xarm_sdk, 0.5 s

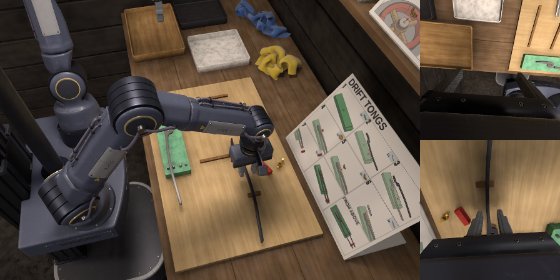R 534 -177 67, 0 0 -100, -100 -3 0, 28. L 378 361 288, 0 0 -100, 0 -100 0, 110. Base. Camera 295 -640 927, 15 56 -81, 97 -25 1
right.set_servo_cartesian([533.8, -176.6, 66.6, -180.0, -0.1, -88.2])
right.set_gripper_position(216)
left.set_servo_cartesian([378.1, 360.8, 288.4, 179.9, 0.1, 0.0])
left.set_gripper_position(850)
base.move(0.0, 0.0, 0.0)

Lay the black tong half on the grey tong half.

right.set_servo_cartesian([538.2, -175.7, 38.8, -180.2, -0.1, -91.2])
left.set_servo_cartesian([378.1, 360.8, 288.4, 179.9, 0.0, 0.0])
base.move(0.0, 0.1, 0.0)
